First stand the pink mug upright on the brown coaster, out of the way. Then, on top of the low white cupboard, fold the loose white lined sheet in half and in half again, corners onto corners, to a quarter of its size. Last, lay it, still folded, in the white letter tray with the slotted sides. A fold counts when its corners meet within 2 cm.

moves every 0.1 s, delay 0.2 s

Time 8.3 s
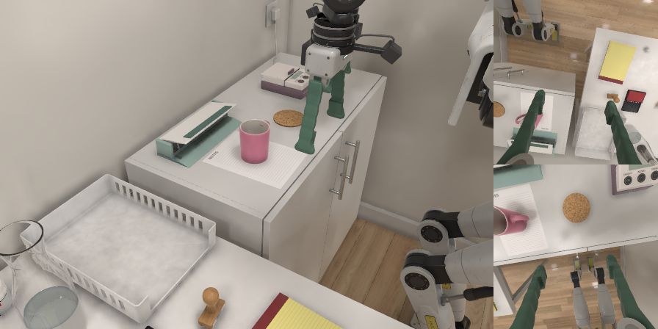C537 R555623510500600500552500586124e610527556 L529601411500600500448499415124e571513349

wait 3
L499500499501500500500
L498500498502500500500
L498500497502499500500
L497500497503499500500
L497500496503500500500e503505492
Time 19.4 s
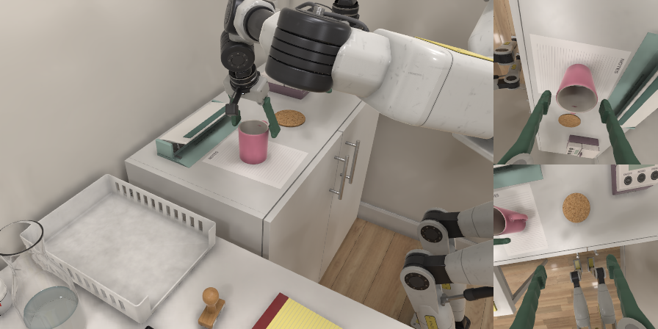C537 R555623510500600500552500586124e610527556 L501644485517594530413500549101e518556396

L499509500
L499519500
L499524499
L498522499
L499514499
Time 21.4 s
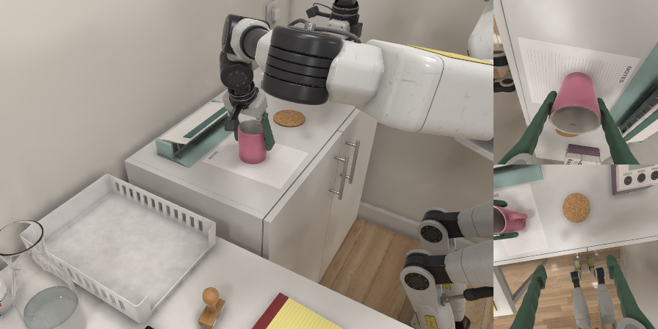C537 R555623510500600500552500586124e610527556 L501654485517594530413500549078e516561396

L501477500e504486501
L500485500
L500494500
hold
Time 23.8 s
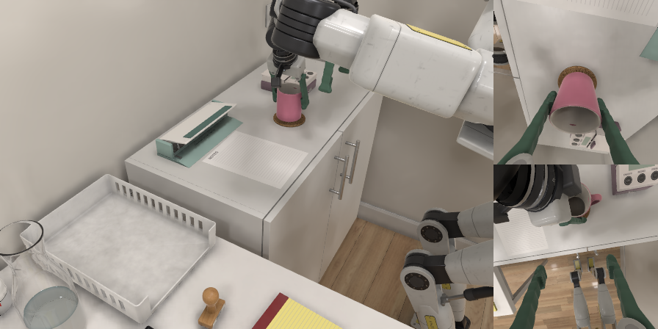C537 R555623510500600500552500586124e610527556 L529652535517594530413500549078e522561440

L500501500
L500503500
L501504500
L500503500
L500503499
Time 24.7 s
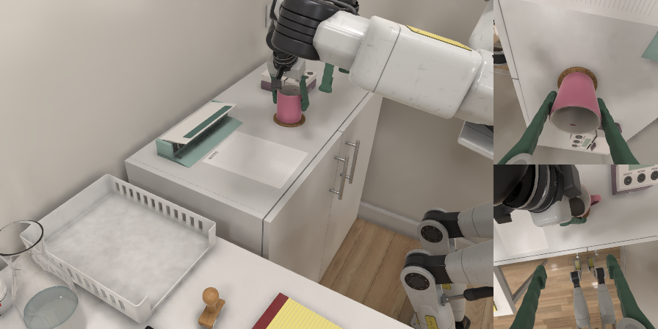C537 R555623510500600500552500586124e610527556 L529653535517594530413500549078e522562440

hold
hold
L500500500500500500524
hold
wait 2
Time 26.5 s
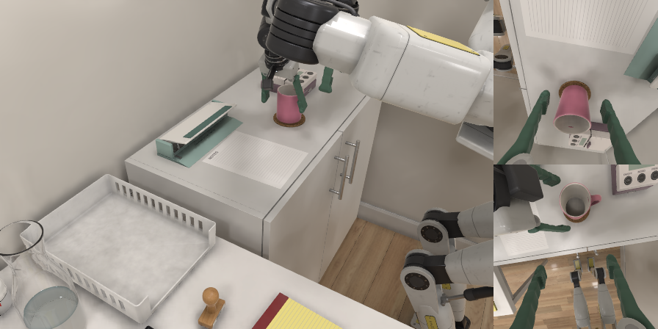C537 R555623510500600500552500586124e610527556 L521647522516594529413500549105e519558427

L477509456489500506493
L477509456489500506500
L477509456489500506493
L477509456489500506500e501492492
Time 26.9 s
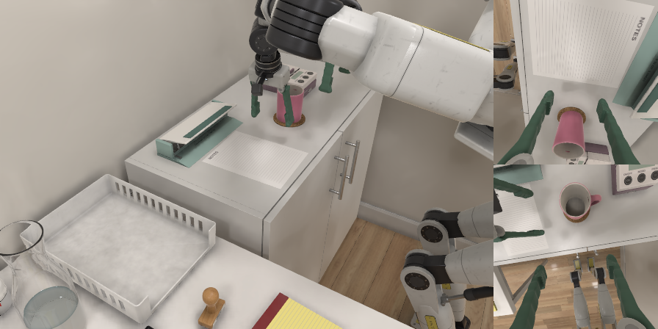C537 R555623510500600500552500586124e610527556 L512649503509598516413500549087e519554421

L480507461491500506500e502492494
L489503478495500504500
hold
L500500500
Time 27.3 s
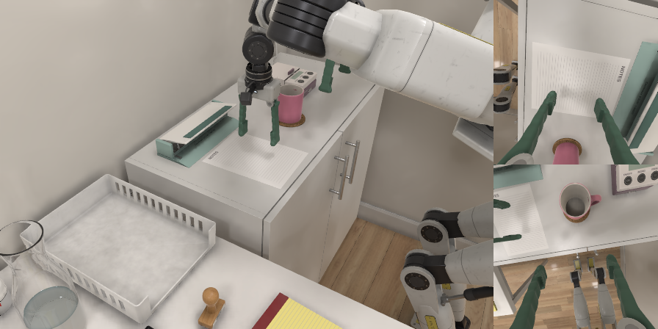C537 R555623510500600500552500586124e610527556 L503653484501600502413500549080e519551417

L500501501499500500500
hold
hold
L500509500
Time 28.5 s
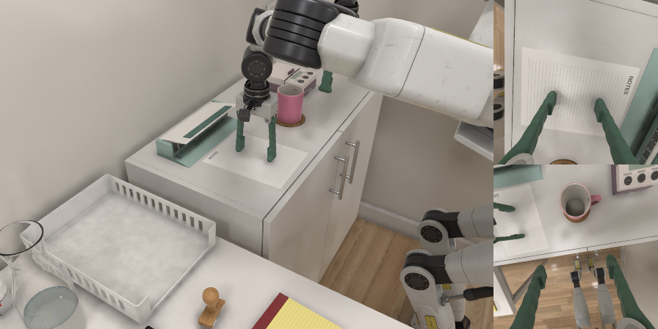C537 R555623510500600500552500586124e610527556 L502663483500600500412500548080e517557418

L500504500
L500505500
L500505500
L500504500
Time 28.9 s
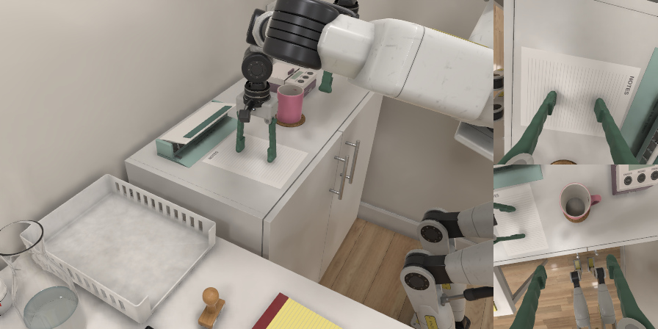C537 R555623510500600500552500586124e610527556 L502664483500600500412500548080e517558418

L500500500
hold
hold
hold
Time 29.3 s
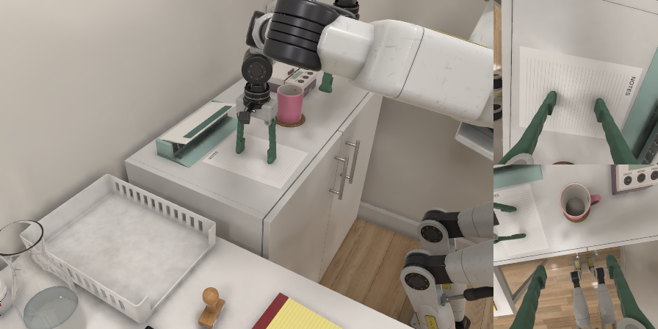C537 R555623510500600500552500586124e610527556 L502665483500600500412500548080e517558418

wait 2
L500502499
L500503499500500500490
L499503500
L498503500500500500490
L497503501
L497503501500500500490
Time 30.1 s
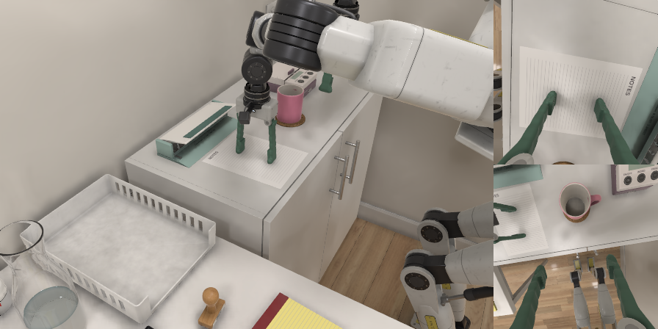C537 R555623510500600500552500586124e610527556 L502665483500600500412500548080e517558418

L497503501500500500490
L497503501500500500490
L497503501500500500490
L497503501500500500490
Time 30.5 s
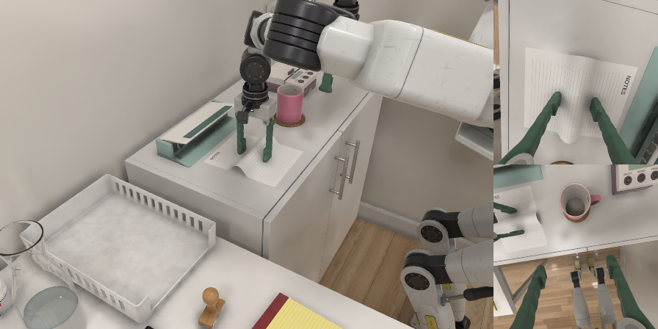C537 R555623510500600500552500586124e610527556 L500665483500600500412500548058e517559419

L498503501500500500490
L498503501500500500490
L498503500500500500490
L499503500500500500490
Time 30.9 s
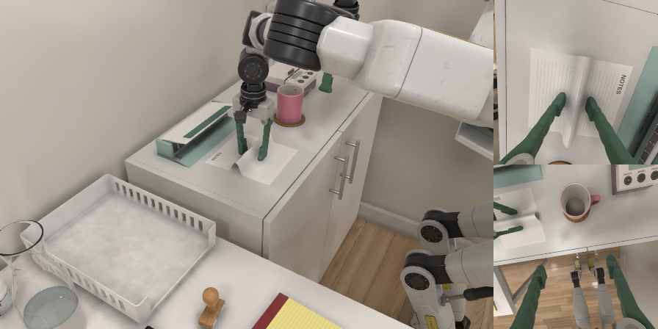C537 R555623510500600500552500586124e610527556 L499665484500600500412500548041e517559419

hold
hold
L500501500500500500490
L500499500500500500490
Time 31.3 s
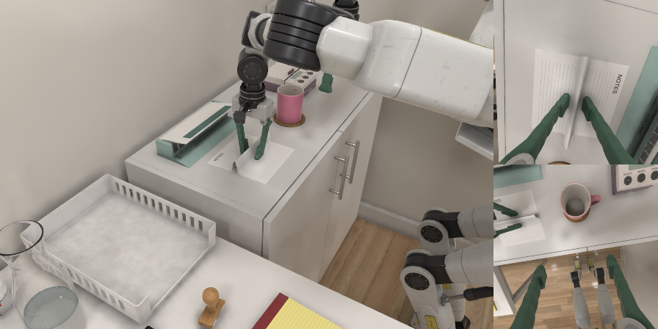C537 R555623510500600500552500586124e610527556 L499665484500600500412500548026e517559419

L500495501500500500491
L499490501500500501492
L497484501503500507495
L496479502507500512500
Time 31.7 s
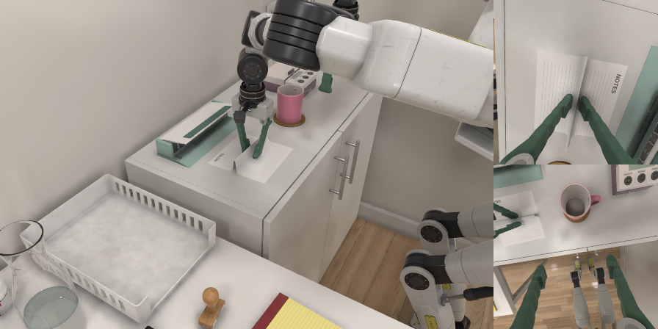C537 R555623510500600500552500586124e610527556 L499664484500600500413500548010e517558419

L495476503509500515500
L495475503509500516500e503484476
L495475503509500516500e504484478
L495476503509500516500
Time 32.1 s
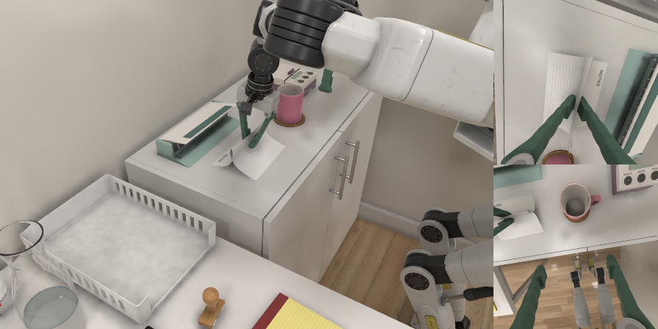C537 R555623510500600500552500586124e610527556 L497656485485598508414482548002e518554412

L499484501507500513500
L504494498505500509500
L510506494
L515514491501500501500
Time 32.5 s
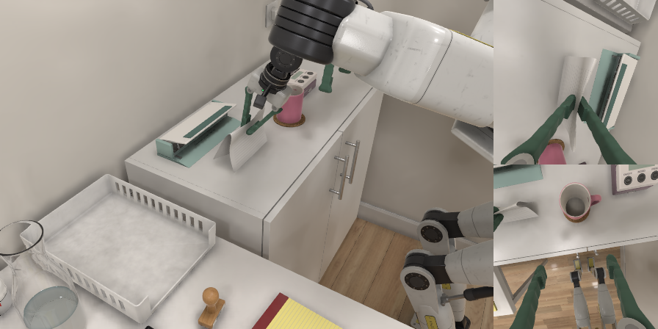C537 R555623510500600500552500586124e610527556 L496646486461590521421456544002e519548403

L516518491
L515519491
L512519493e498507504
L510519494
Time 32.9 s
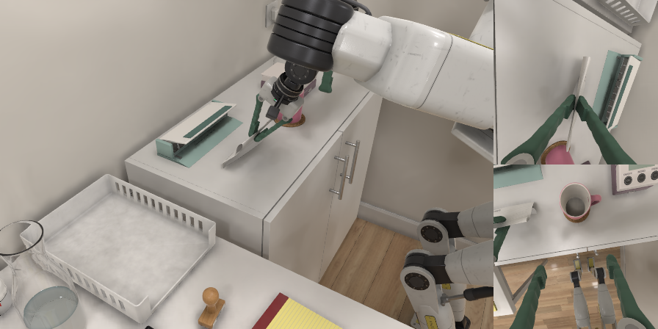C537 R555623510500600500552500586124e610527556 L501651483459588522423453543002e518551402

L507519496
L503518498
L502516499499500498500
L502513499498500496509
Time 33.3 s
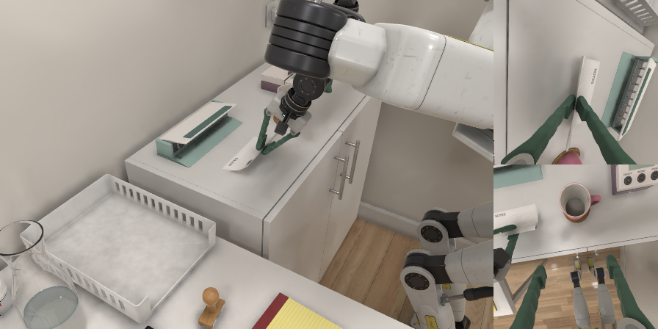C537 R555623510500600500552500586124e610527556 L506659480459588522423453543002e517555403

L504508498495500492500
L505502497493500487517
L506501496491500485500e501494505
L508502495491500485518e501495509
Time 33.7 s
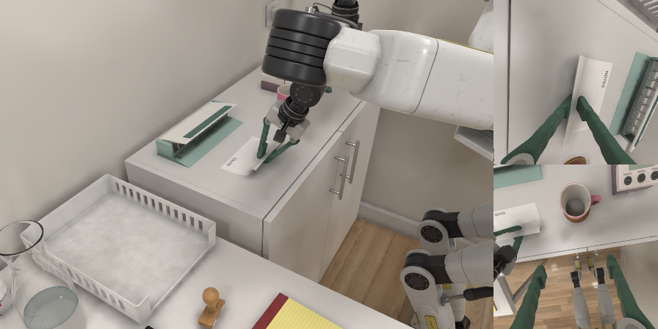C537 R555623510500600500552500586124e610527556 L507664480467593518419463545012e516558404

L508501495492500487500e501497510
L509501495494500489525
L510500494495500491500
L509498495496500494510
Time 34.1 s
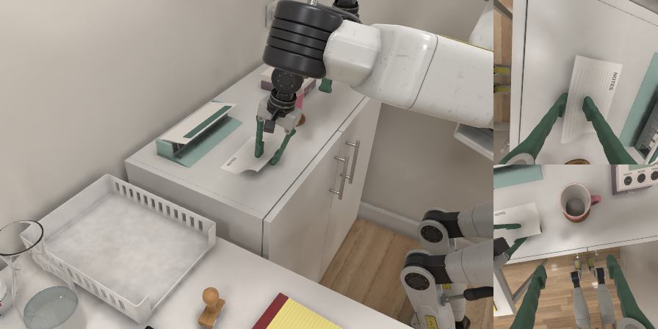C537 R555623510500600500552500586124e610527556 L509664478485599508414483547033e517556407

L505491497497500496500
L502485499
L501479500498500497500
L500477500498500496500
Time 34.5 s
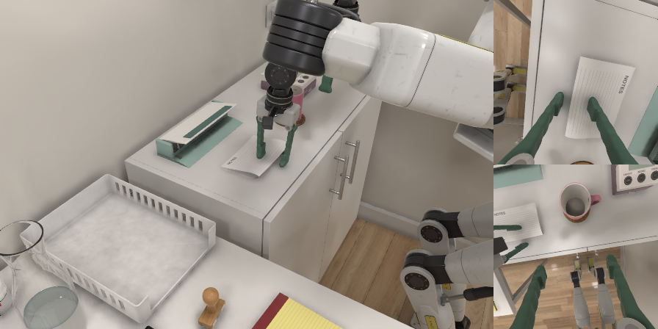C537 R555623510500600500552500586124e610527556 L513663477495600502412495548051e517555409

L500484501498500497500
hold
L500500500
hold
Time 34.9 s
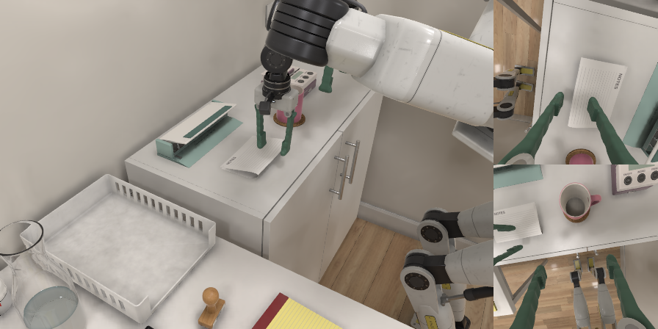C537 R555623510500600500552500586124e610527556 L513654477500600500412500548051e518551409

hold
hold
L499500500500508500504e501496500
L499500500500515500508
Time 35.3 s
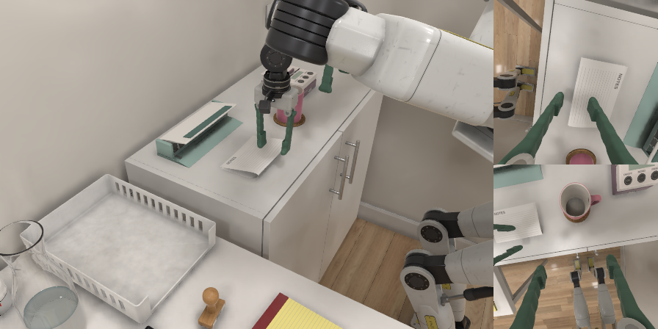C537 R555623510500600500552500586124e610527556 L513654477500600499412500548051e518551410

L499500500500517500500
L499501500500517499507
L499501500500518499500
L499500500500518500504
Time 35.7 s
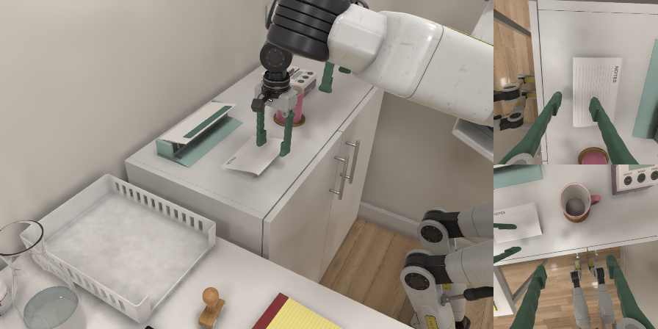C537 R555623510500600500552500586124e610527556 L513654476500600499424500565061e519550410

L500500500501517500500e502495499
L500500500501517500504
L499500500500517500500
L499500501500517500504
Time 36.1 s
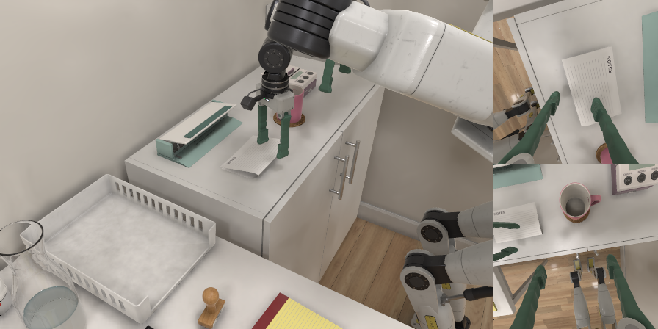C537 R555623510500600500552500586124e610527556 L512655476500600500444500583069e519549410

L499501501500517500500
L499501500500517500504
L499500499500517500500
L499500500500517500504
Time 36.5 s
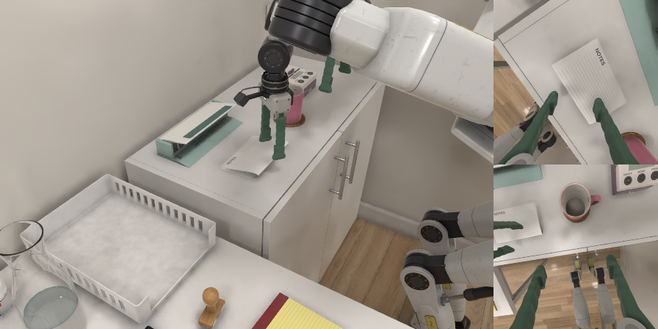C537 R555623510500600500552500586124e610527556 L512655477500600500468500595077e520548410

L500500500500517500500
L500500500500518500504e498505498
L499500500500518500500
L499501500500517500504
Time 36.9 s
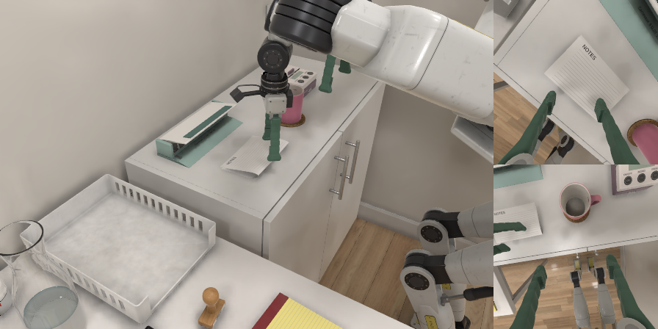C537 R555623510500600500552500586124e610527556 L512655477500600500493500600085e520547411

L499501500500517500500
L500501500500517500504
L499500500501517500500
L499500500501517500504
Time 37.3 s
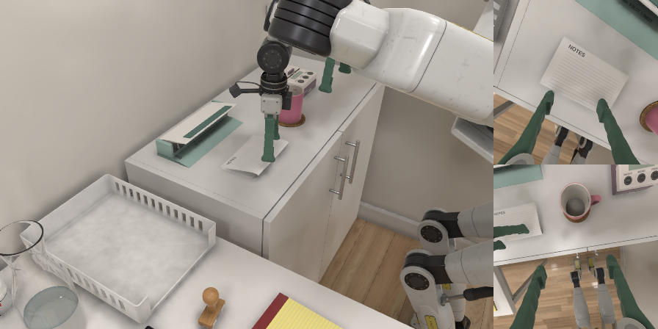C537 R555623510500600500552500586124e610527556 L511655477500600500520500598092e520548411

L499500500500517500500
L500500501500516500500
L500500501500510500500
hold
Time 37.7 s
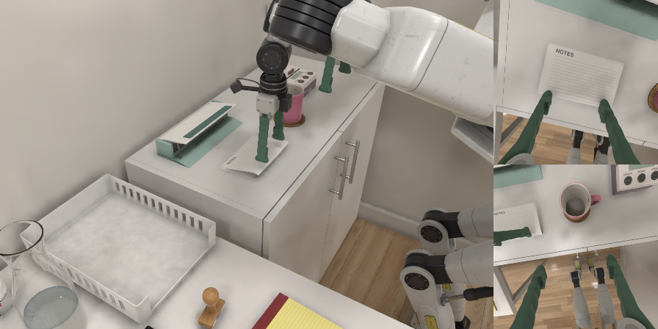C537 R555623510500600500552500586124e610527556 L511655477500600500547500588098e520547410

hold
L500511500
L501520501
L501521501
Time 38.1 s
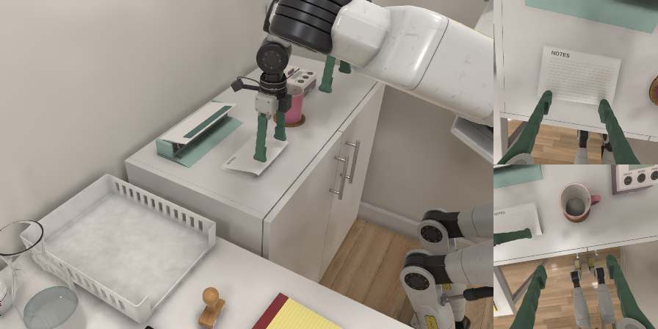C537 R555623510500600500552500586124e610527556 L511655477500600500550500587098e520547411

L500516500
L500513500
L500511500
L500507500
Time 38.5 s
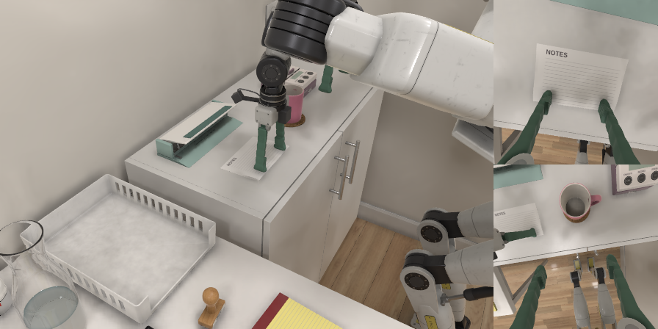C537 R555623510500600500552500586124e610527556 L511664477500600500549500587098e518552412

L500505500499500500490
L501505501
L501505501500500500490
L502505502
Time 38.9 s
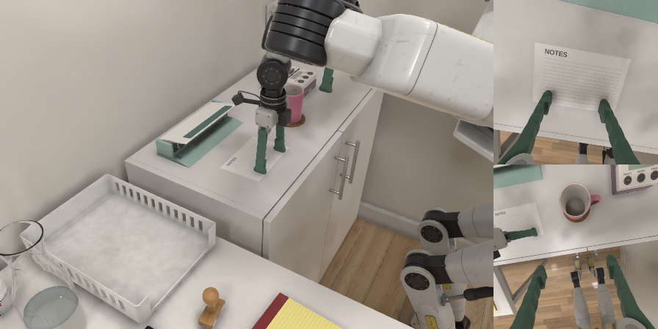C537 R555623510500600500552500586124e610527556 L511665477500600500550500587098e518554413

L502505501499500500490
L501505501499500499490
L501505501499500499490
L501505501499500500490
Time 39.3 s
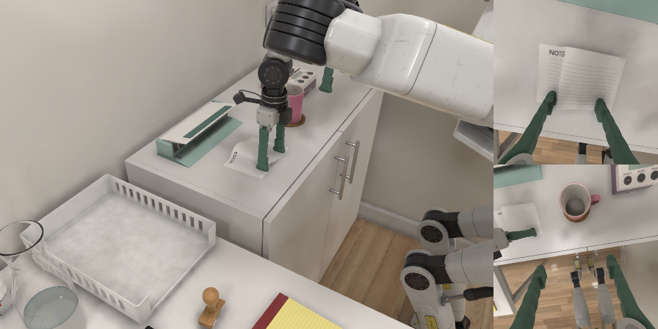C537 R555623510500600500552500586124e610527556 L512665478500600500549500587080e518554413

L501505501500500500490
L501505501500500500490
L502505502499500500490
L503505503499500499490
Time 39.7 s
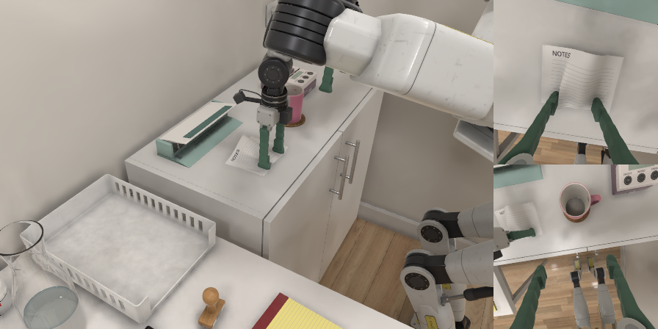C537 R555623510500600500552500586124e610527556 L512665479500600501549500587066e518554414

L502506502499500499490
L502506501500500499490
L501506500500500500490
L501506499499500500490
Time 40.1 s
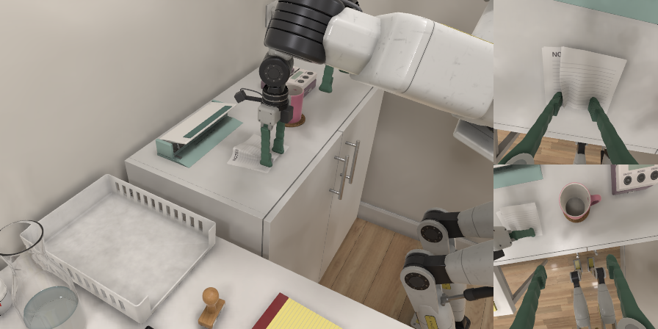C537 R555623510500600500552500586124e610527556 L513665480500600500549500587053e518554415

L500505499499500499490
L500506498499500499490
L500505498499500500490
hold
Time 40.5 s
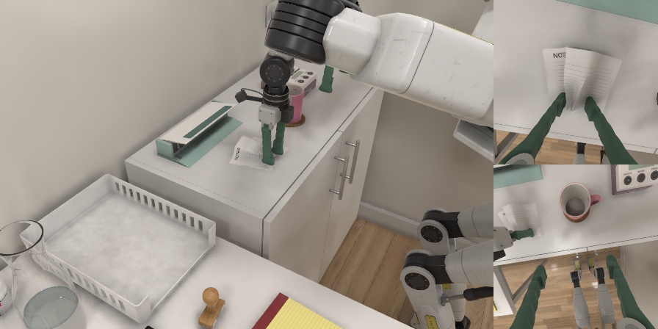C537 R555623510500600500552500586124e610527556 L513665480500600501549500587036e518554415

hold
hold
hold
L499505497500500499510
L498505496499500499519
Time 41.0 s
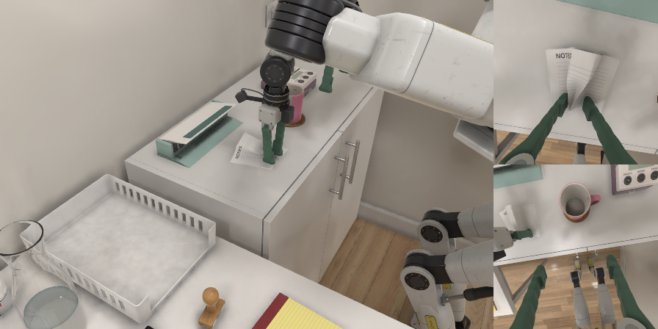C537 R555623510500600500552500586124e610527556 L513665480500600500550500587030e518554415

L498506495
L498506495499500500524
L498507495
L498508495499500500511
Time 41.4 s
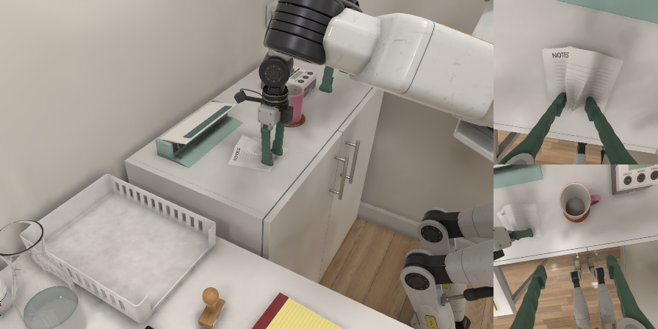C537 R555623510500600500552500586124e610527556 L513665480500600500550500587046e518554415

L498508495
L498509495499500499513
L498509495
L498509495499500500513
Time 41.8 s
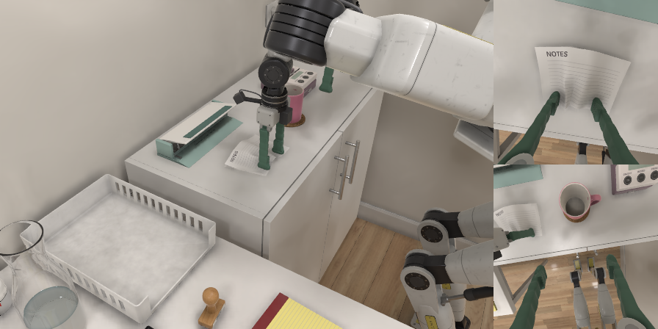C537 R555623510500600500552500586124e610527556 L512665478499600500550500587067e518554413

L498509494
L498508495499500499510
L498507495
L499505496
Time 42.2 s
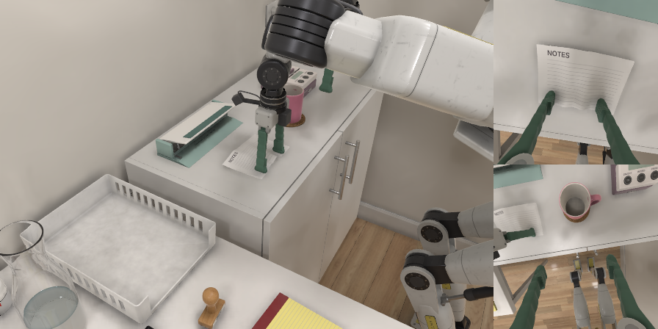C537 R555623510500600500552500586124e610527556 L511665477499600500550500587089e518554411

L499502496
L499498497500500500497
L500493498
L500489500500500500490
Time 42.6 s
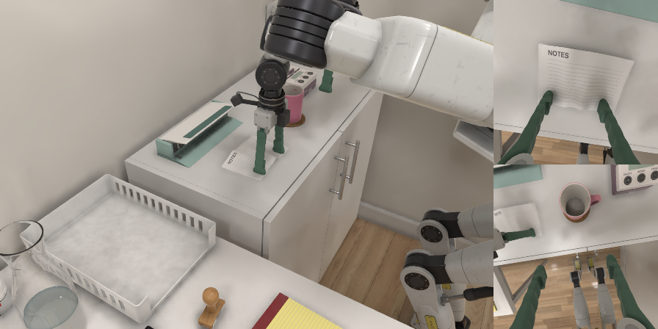C537 R555623510500600500552500586124e610527556 L510665476500600500550500587094e518554411

L500483500499500500489
L500480500
L500487500
hold
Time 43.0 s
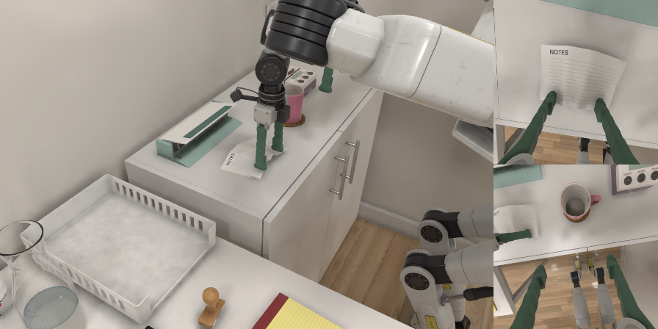C537 R555623510500600500552500586124e610527556 L510660475500600500550500587080e518552410

hold
L500500501
hold
hold
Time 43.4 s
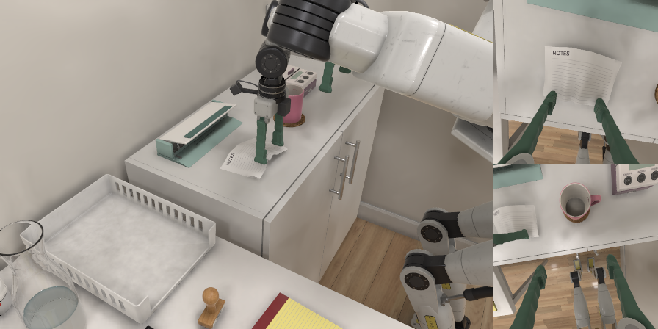C537 R555623510500600500552500586124e610527556 L510657475500600500550500587080e519550409

L496504508500499500487e501499510
L492508516
L493512513
L497515505
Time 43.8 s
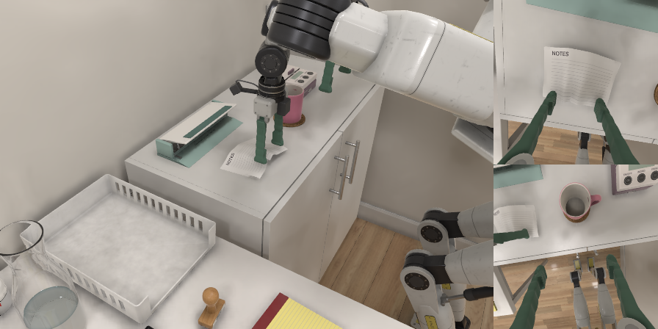C537 R555623510500600500552500586124e610527556 L510657477500600500549500587080e519549411

L499516501
L500514500
L500509500
hold
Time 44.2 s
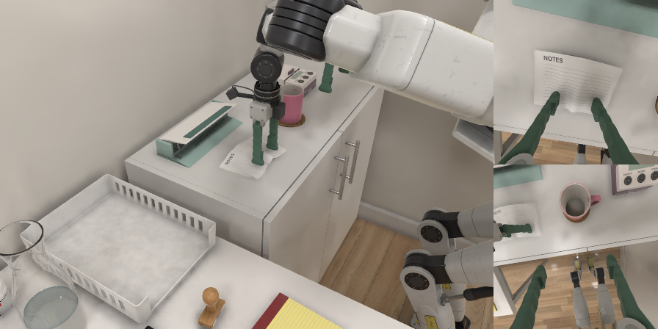C537 R555623510500600500552500586124e610527556 L508663480500600499549500587067e518553416

L500503499500500500497
hold
hold
hold
